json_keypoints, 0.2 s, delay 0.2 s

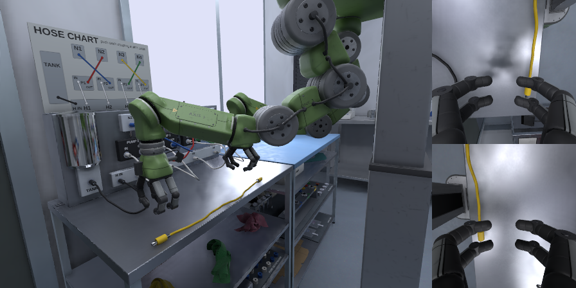R 354 58 904, 0 -1 -100, 100 10 0, 36, tips 19 -26 131, 18 26 131, -18 26 131, -18 -26 131. L 357 449 904, 0 1 -100, -99 10 0, 36, tips 19 26 131, 18 -26 131, -18 -26 131, -18 26 131. Base. Camera -105 750 1163, 63 -75 -18, -77 -64 -5
{"right": {"points": [354.2, 58.8, 1024.2, 326.7, 54.9, 904.2, 382.1, 60.4, 904.2], "thumb": [18.7, -26.0, 130.7], "index": [18.4, 25.8, 130.8], "middle": [-18.4, 26.0, 130.6], "ring": [-18.4, -26.0, 130.5]}, "left": {"points": [356.2, 448.5, 1023.8, 328.8, 452.4, 903.8, 384.5, 446.6, 903.9], "thumb": [18.6, 26.0, 130.6], "index": [18.4, -26.0, 130.6], "middle": [-18.4, -26.0, 130.7], "ring": [-18.4, 25.8, 130.8]}, "base": [0.0, 0.0, 0.000]}

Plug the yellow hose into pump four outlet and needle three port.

{"right": {"points": [300.3, 54.1, 1007.7, 272.3, 48.3, 887.8, 327.8, 53.8, 887.6], "thumb": [18.7, -25.9, 130.7], "index": [18.4, 25.8, 130.7], "middle": [-18.4, 26.3, 130.5], "ring": [-18.4, -26.4, 130.4]}, "left": {"points": [300.2, 439.8, 1008.6, 272.8, 445.5, 888.7, 328.4, 439.8, 888.7], "thumb": [18.6, 26.2, 130.6], "index": [18.4, -26.1, 130.6], "middle": [-18.4, -26.4, 130.7], "ring": [-18.4, 25.7, 130.7]}, "base": [0.0, 0.1, 0.000]}
